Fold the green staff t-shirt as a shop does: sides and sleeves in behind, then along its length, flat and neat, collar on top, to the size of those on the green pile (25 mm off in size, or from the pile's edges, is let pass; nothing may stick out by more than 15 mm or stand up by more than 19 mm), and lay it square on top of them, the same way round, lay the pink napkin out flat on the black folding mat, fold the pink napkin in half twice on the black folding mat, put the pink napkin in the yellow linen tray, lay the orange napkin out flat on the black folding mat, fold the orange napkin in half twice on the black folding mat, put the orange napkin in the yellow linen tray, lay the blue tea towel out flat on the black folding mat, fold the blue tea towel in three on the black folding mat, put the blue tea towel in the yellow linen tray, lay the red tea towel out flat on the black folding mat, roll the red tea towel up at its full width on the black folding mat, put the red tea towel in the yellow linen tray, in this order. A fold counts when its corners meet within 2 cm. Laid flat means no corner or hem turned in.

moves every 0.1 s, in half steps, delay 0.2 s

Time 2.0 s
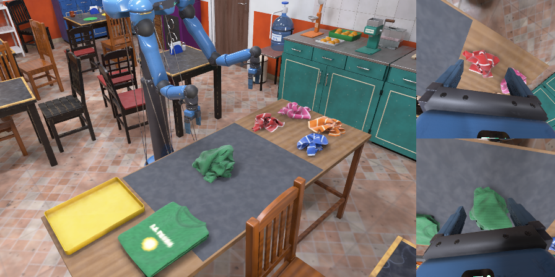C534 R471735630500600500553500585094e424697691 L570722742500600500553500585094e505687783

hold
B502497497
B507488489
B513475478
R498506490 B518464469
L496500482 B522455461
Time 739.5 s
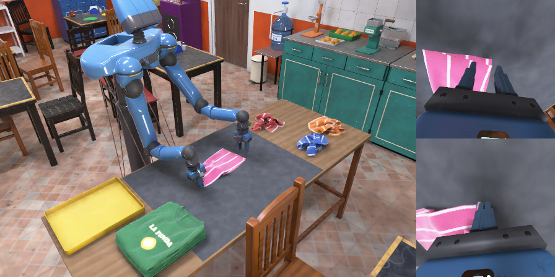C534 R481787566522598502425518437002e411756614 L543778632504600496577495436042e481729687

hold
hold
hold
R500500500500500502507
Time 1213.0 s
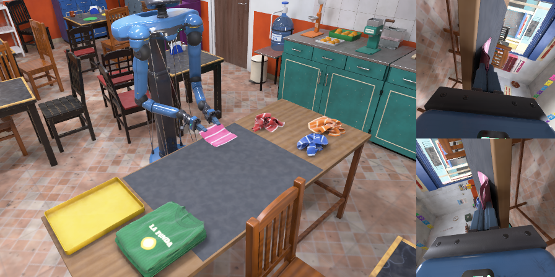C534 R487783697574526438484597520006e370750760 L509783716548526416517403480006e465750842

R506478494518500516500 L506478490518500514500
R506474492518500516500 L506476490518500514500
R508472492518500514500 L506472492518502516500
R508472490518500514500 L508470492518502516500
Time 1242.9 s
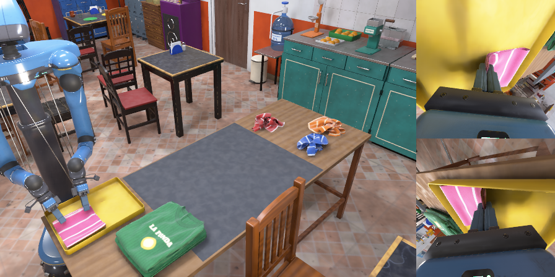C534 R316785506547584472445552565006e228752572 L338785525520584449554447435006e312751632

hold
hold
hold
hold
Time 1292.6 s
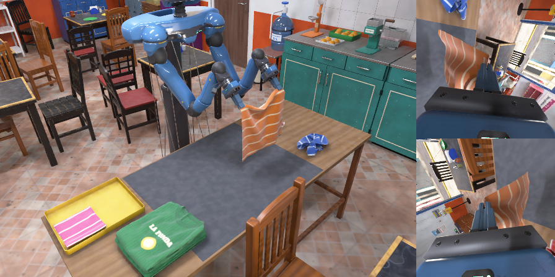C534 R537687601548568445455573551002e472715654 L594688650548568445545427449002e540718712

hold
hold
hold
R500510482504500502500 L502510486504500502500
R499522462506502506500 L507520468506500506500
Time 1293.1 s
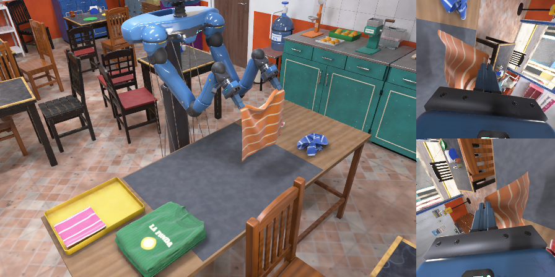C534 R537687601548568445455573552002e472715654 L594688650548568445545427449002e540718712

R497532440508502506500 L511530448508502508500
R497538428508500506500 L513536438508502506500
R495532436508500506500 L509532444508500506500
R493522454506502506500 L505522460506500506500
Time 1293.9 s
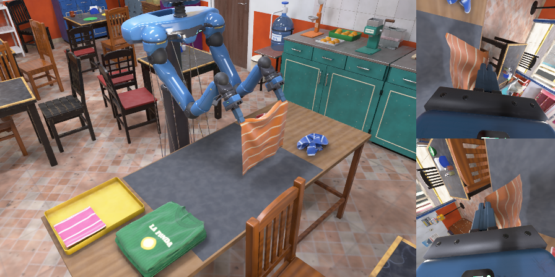C534 R536697582542576451451565558002e470713645 L596698634542577452550436442002e541713705

hold
hold
hold
R500500500
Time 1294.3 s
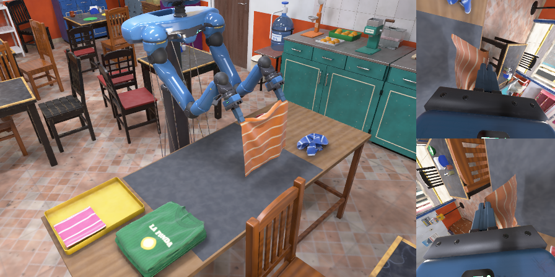C534 R536697583542577451451564559002e470712645 L596697635542577451550436442002e541713705

hold
hold
R500498500
hold
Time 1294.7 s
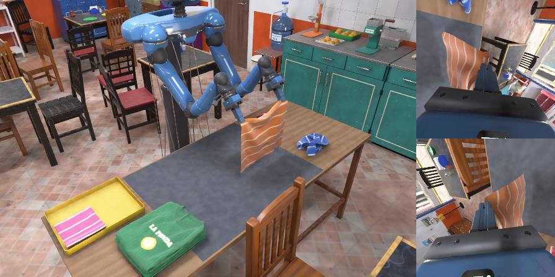C534 R536697583542577451451564559002e470712645 L596697635542577451550436442002e541713705

hold
hold
hold
hold
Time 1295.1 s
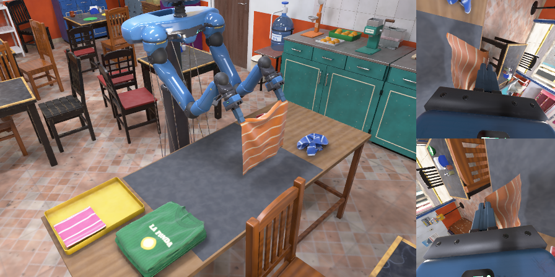C534 R536697583542577451451564559002e470712645 L596697635542577451550436442002e541713705

hold
hold
hold
hold
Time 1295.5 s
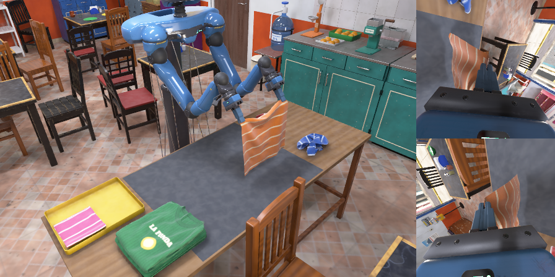C534 R536697583542577451451564559002e470712645 L596697635542577451550436442002e541713705

hold
hold
hold
hold
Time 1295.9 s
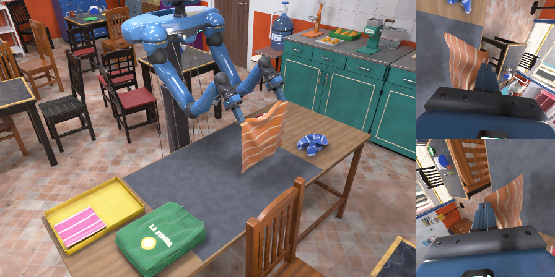C534 R536697583542577451451564559002e470712645 L596697635542577451550436442002e541713705

hold
hold
hold
hold
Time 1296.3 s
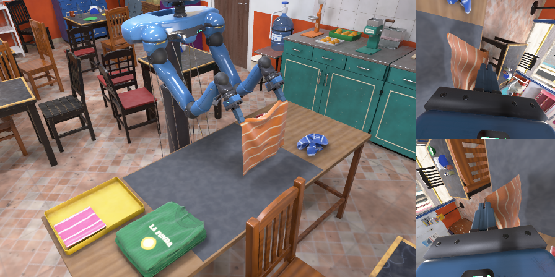C534 R536697583542577451451564559002e470712645 L596697635542577451550436442002e541713705

hold
R504524488502500502500 L510522494502500502500
R508548480504500506500 L516544490506500504500
R502552490506500506500 L508552496506500506500
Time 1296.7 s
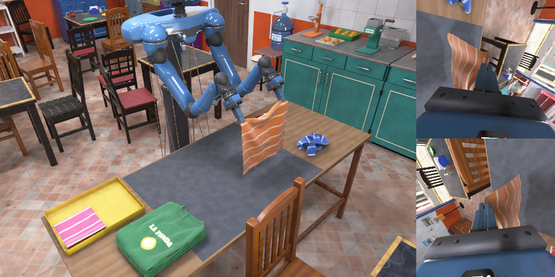C534 R536697583542577451451564559002e470712645 L596697635542577451550436442002e541713705

R492548506506500504500 L496546508506500504500
R482542518506500504500 L484542518506500504500
R478536524504500504500 L478540524504500504500
R476534526504500504500 L476538528504500504500
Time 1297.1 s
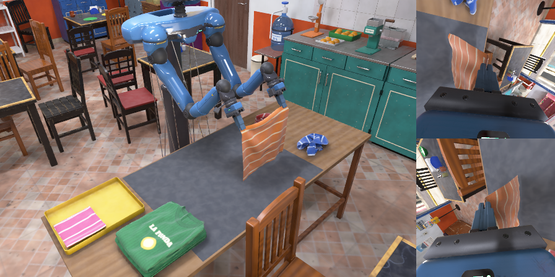C534 R536708581539580455448560561002e468715646 L598708634539580455552440439002e540715707

R476536528506500504500 L476536528506500504500
R476536530506500504500 L476536528506500506500
R473538534504500504500 L473536532506500506500
R469538536504500504500 L471534536504500504500
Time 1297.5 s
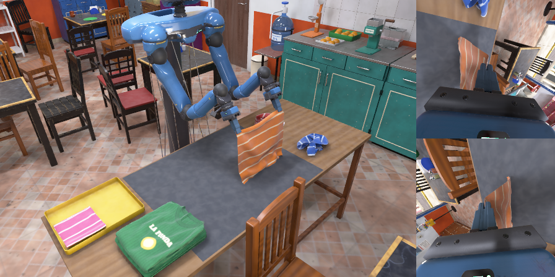C534 R531716586537583458446556563002e463720650 L593716640537583458554444437002e535720713

R467536537506500504500 L469536538504500504500
R469536538506500504500 L469538538504500504500
R469538536504500504500 L469540536504500502500
R469538534504500504500 L469540534504500502500
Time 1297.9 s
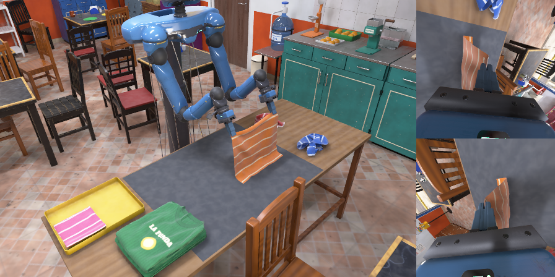C534 R525725594534585461445552565002e456725656 L587725647534585461556448435002e530725720

R469538534 L469540534504500504500
R467540533504500504500 L469540536504500504500
R467540535504500504500 L467540537504500504500
R467540537504500504500 L467540537504500504500
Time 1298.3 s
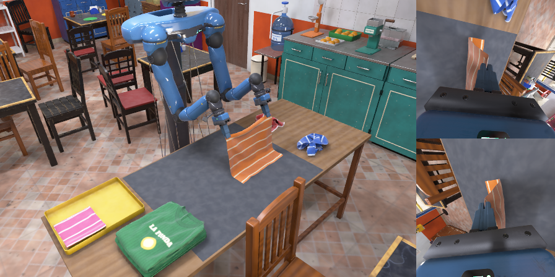C534 R518733602532587463444549566002e449730663 L580734655532587463557451434002e524730728

R465542537 L467540537504500502500
R465542537504500502500 L465540537504500502500
R467542539 L465540537
R467540539502500502500 L467542539502500502500
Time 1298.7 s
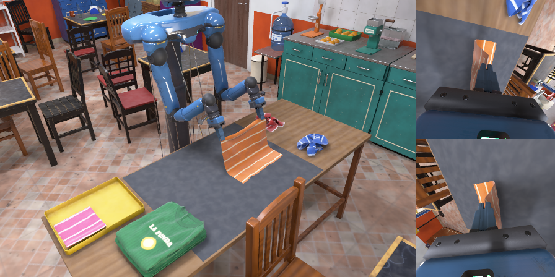C534 R511743610530589465442546567002e439734671 L573743663530589466558454432002e516734738

R465540537 L467542539
R463540537502500502500 L467542539502500502500
R465542539 L465540539
R467542539502500502500 L465540539502500502500
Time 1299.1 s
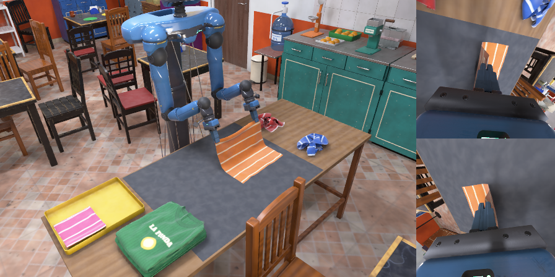C534 R504752618529590467442544568002e429736679 L566752672529590467558456432002e508736749

R467542539 L467540539
R465540537 L469538540
R465538537502500500500 L469538540
R467538537 L467538537502500502500
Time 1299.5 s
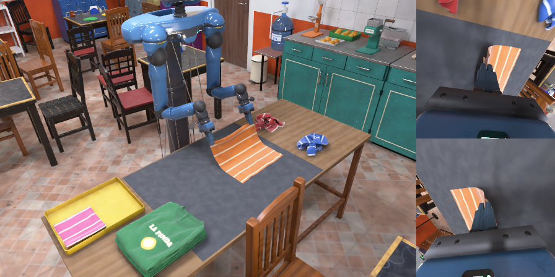C534 R496761627528590468441543569002e417736687 L559761681528591468559458431002e500736761

R467538537502500502500 L467538535
R467536537 L469538536
R467536537 L469538538
R467536537 L467538537
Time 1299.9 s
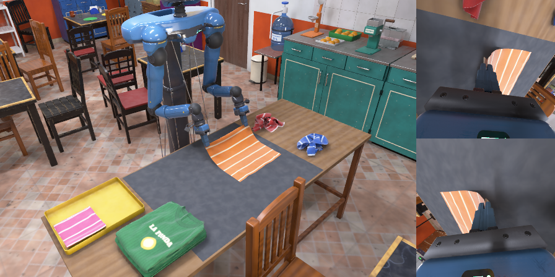C534 R489770635527591468441542569002e406734694 L552769689527591469559459431002e492733772

R467538537 L467538537502500500500
R465542541502500500500 L463540541
R463546543 L459542543
R467540537 L463538539
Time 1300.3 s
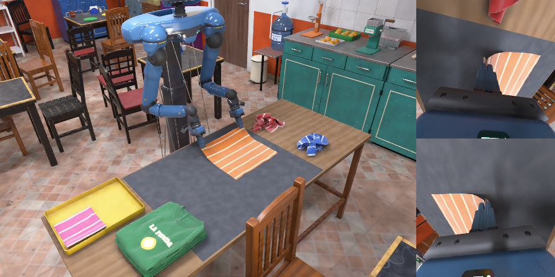C534 R482778644527591469441541569002e394730698 L545778697527591469559459431002e486729783

R474530530 L471530532
R486516516 L486516518
R496504504
L500500500500500502500
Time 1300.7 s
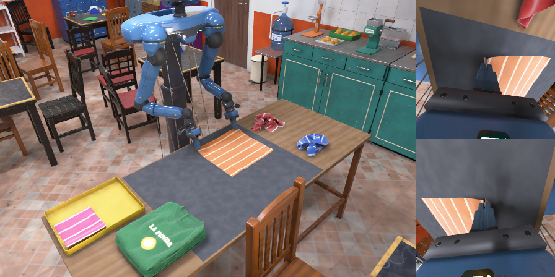C534 R475787652527591469441541569002e384726698 L537786706527591469559459431002e483724793

hold
hold
hold
hold
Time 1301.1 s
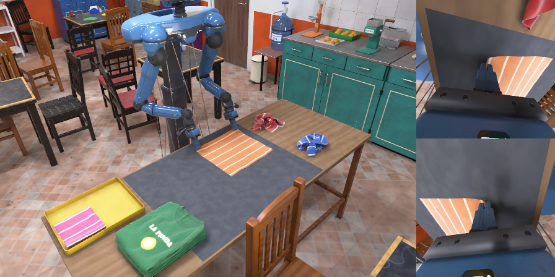C534 R474787653527591469441541570002e383726698 L537787707527591469559459431002e482723794

hold
R500500502
hold
hold
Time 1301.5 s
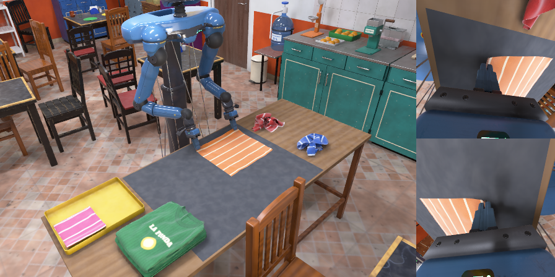C534 R474787653527591469441541570002e384726698 L537787707527591469559459431002e482723794

hold
R502490496508502508500 L502490498510500506500
R504480494518502516500 L506480496518500514500
R506474492522500518500 L508476492520500518500
R508476492522498518500 L508478492522500518500
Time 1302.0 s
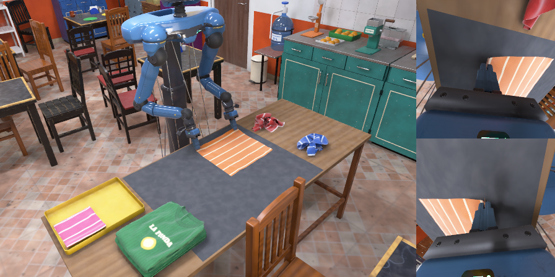C534 R474786653525592471440538571002e385727698 L537786707525593472560462430002e483725792

R504484496520500518500 L504484496520500518500
R500494500516500516500 L500494500518500516500
R498498504516500514500 L498498502516500514500
R496500504516500514500 L498498502516500514500
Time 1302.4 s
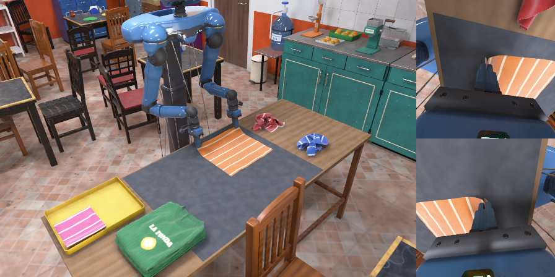C534 R476782651512598487436518575002e398732697 L538782705512598486564482425002e487730780

R498500504516500514500 L498500502518500514500
R498500504516500514500 L496502502518500514500
R496504504516500512500 L496504504514500512500
R494508506514500512500 L494508506514500512500
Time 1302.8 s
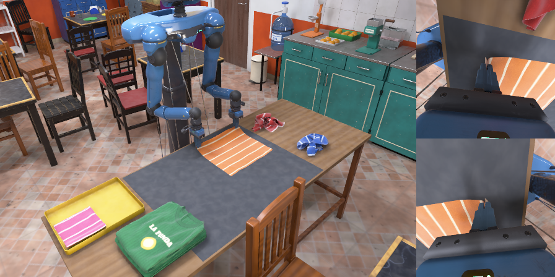C534 R475782652501600498435502576002e406734694 L538781706501600499565498424002e492733772

R494512508514500512500 L494512506514500512500
R496514506514500512500 L494514506514500512500
R496518504510500510500 L496518504512500510500
R500520500508500506500 L502522500508500506500
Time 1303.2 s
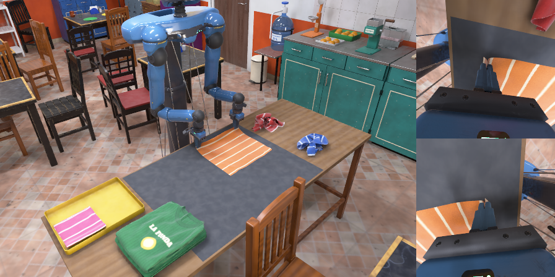C534 R474783653492599510436488576002e412735691 L537783707492599510564513425002e496735766

R506522494504500502500 L508522494502500502500
R512520488498500498500 L512520488498500498500
R508512490 L508514492
hold
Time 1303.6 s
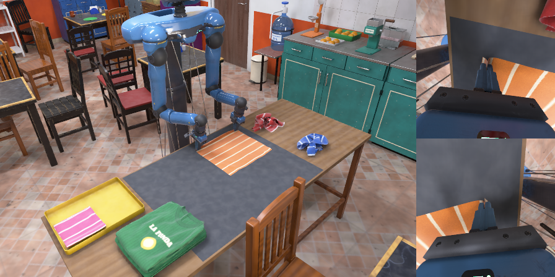C534 R474788653487598516437480575002e415736689 L537788706487598516564521426002e499735762

hold
hold
hold
hold
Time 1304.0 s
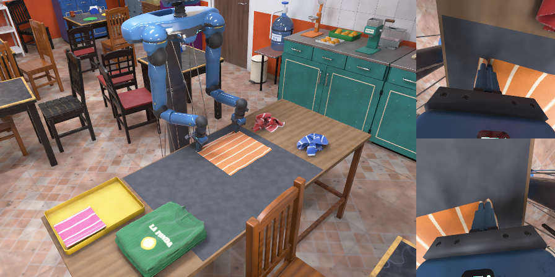C534 R475789652488598515436481575002e416736688 L538790705488598515564519425002e499735762

hold
R498504502492500494500 L498502502492500492500
R498506504484500486500 L498504504484500486500
R496506506480500482500 L496504506480500484500
R494506506482500484515 L496504504480500484515
R496506502488500490507 L498504502488500490507
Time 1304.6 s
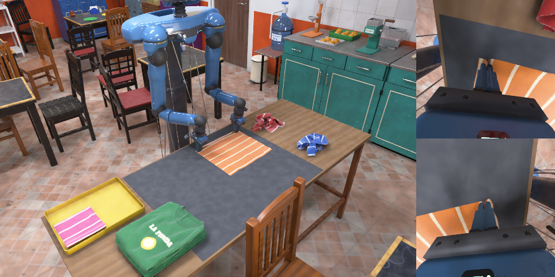C534 R475790652493599509436488576002e412735691 L538790706493599509565512425002e496735766

hold
hold
L500502498
hold
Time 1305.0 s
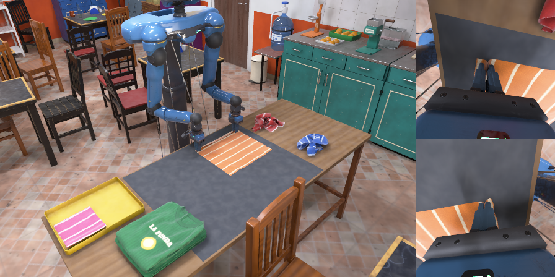C534 R474790653501600500435501576008e405734694 L537791707501600500565500424016e492733772

hold
hold
L500502500
hold
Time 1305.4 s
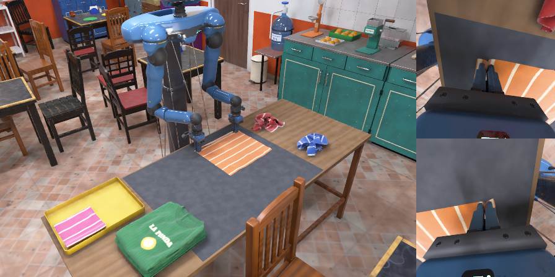C534 R474791653501600500435501576008e406734694 L537791706501600500565500424008e492733772

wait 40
R500500500500500500509 L500502500500500500509
R498500502 L498502502
R496502504500500500518 L496502504500500500518
R494502506 L494502508
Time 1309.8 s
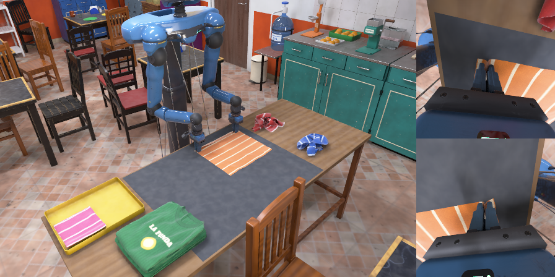C534 R474791653501600500435501576009e406734694 L537791706501600500565499424008e492733772

R492502508500500500509 L492504510500500502525
R492502508 L492504508
R494502508500500500509 L492504508502500500509
R494502510 L492504510
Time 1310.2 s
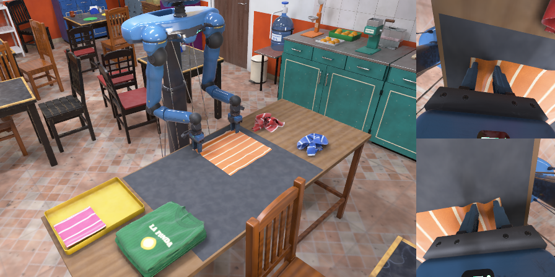C534 R473791654501600500435501576035e404733695 L536791708500600500565500424035e491733774

R492502510500500500509 L492502510500500500509
R492502508 L492502508
R492502508500500500509 L492502508500500500509
R492502510 L492502508
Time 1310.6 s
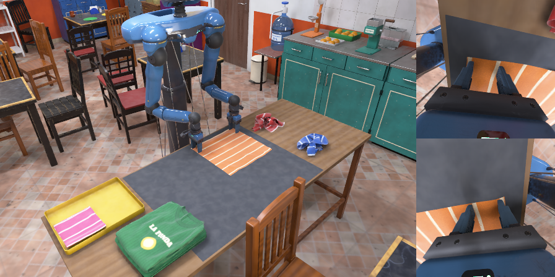C534 R472791656501600500435501576053e402733696 L534791709501600500565499424053e490732776

R492502510 L494502508
R492502508 L494504508
R492502508 L492504508
hold
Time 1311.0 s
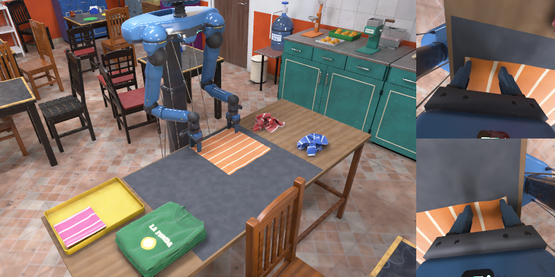C534 R470791657501600500435501576062e400732696 L533791711501600500565499424062e489731778

R498500502 L498500504
R500484500 L500486502
R500468500 L500470500
R500462502 L500462500
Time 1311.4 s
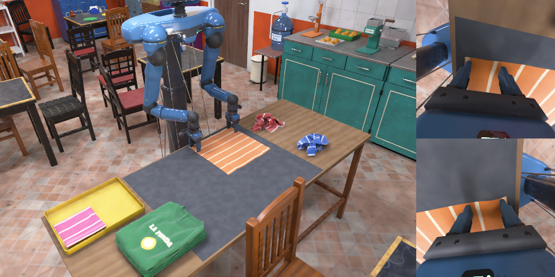C534 R469790658501600500435500576062e399732697 L532790712500600500565500424062e488731779

R500464502 L502462502
R500478500 L502476502
hold
hold
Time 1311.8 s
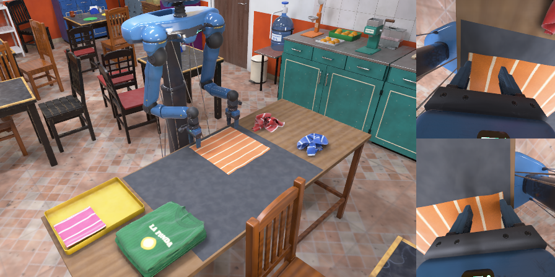C534 R470782658501600500435501576062e399732697 L532783712501600500565499424062e488731779

hold
R510498490 L510500488
R522496476500500500494 L522498474500500500494
R539496459 L539498459
R551498443 L551498447
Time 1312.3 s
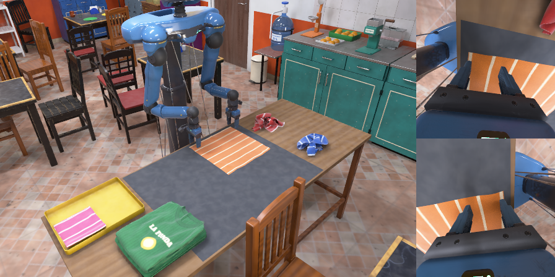C534 R470782658501600500435501576062e400732696 L533782711501600500565500424062e489731777

R557500435500500502504 L561498439
R557500433 L563498437
R551498443 L555498443
R541500455 L545500453
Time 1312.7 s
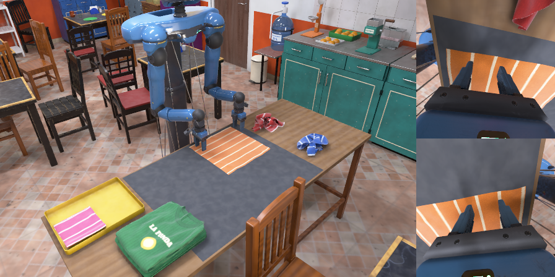C534 R480782646500600500435500576056e414735689 L544782700500600500565500424056e497735764

R533506465 L533506463
R526514470 L522512470
R518520478 L516518478500500500500
R512524484 L512522484
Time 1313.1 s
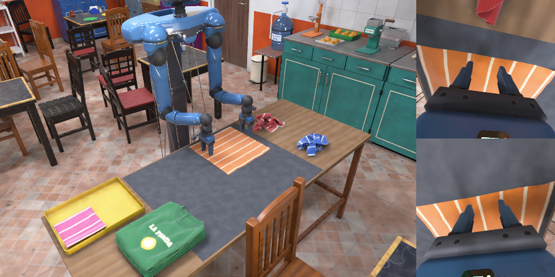C534 R490782635500600500435500576056e426736681 L554783689500600500565500424056e506736752

R506524492 L506522492
R502520496 L500522498
R500518500 L498520502
R500518502 L498518502
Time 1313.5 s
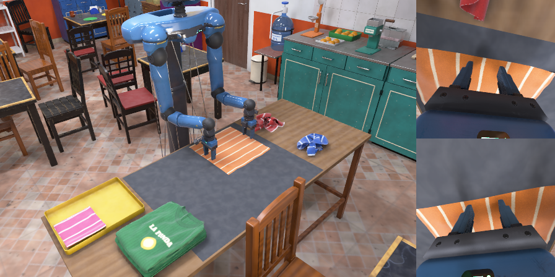C534 R493788631500600500435500576056e429736679 L557787685500600500565500424056e509736749

R500512502 L500514502
R500508500 L500508500
L500508500
R500508500
